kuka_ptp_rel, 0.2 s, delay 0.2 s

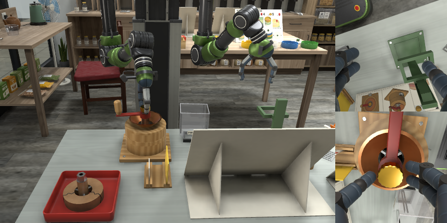R joints -26 -3 120 -11 -78 -164, 458 -57 921, 0 0 -100, -99 -15 0, 43, tips 0 -31 145, 12 29 147, -12 29 146. L joints 21 -7 139 -28 -101 -147, 364 381 999, 0 -1 -100, 40 92 -1, 92, tips 0 55 146, 12 -54 147, -12 -54 147. Torso joints 656. Base. Camera 1419 -36 1356, -90 6 -43, 6 100 1

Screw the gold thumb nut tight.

R: GRIP(31.1)
R: SET_thumb({thumb_x 0.0, thumb_y 2.1, thumb_z 0.0})
R: SET_index({index_x 0.0, index_y -2.5, index_z 0.0})
R: SET_middle({middle_x 0.0, middle_y -1.6, middle_z 0.0})
L: GRIP(91.9)
